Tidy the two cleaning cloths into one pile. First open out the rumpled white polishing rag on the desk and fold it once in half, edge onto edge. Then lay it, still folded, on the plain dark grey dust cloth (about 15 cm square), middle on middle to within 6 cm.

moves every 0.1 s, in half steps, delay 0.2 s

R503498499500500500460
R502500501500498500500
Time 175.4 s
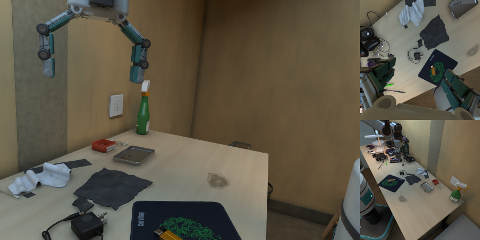C513 R470512349500600500591500542120e564385320

R497502505500496500500
R492506511500492500500
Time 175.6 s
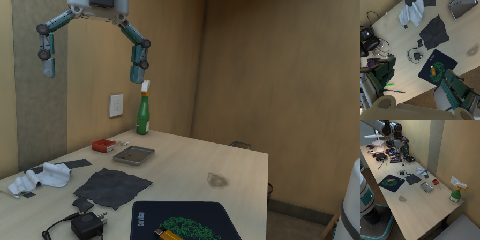C513 R470512349500600500591500542120e564386320

R489512516500488500500
R486518524500484500500
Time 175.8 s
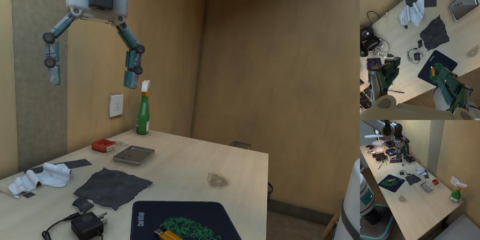C513 R469513350500600500590500544092e563386321

R481524531500480500500
R475530536502476501500
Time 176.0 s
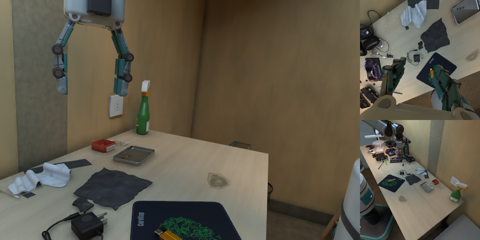C513 R467515352501600500587500549080e560387322

R469534542502472501500
R467538548500470500500
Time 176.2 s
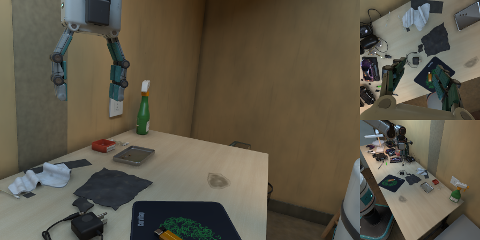C513 R465518356501600500583500556080e556388324

R463542553500466500500
R461544556501464503500
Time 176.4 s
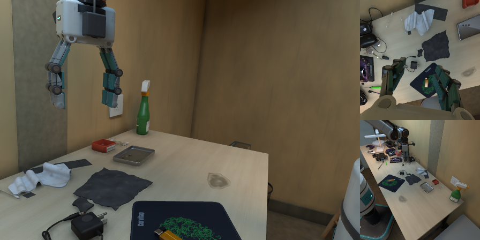C513 R461523361500600500576500565080e550391327

R461544556502464501500
R465542551500466500500
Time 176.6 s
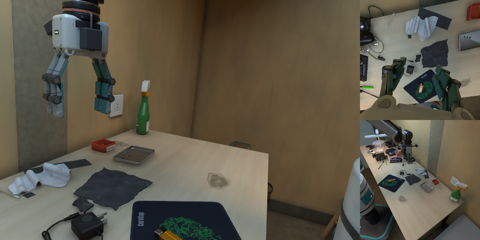C513 R456528367500600500566500575080e544395331

R465538546500468500500
R470534543502472501500
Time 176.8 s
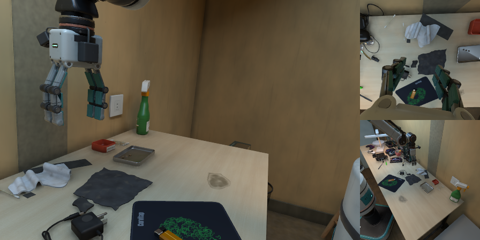C513 R451534373500600500555500584080e538400335

R474528538502476501500
R478522531502480501500
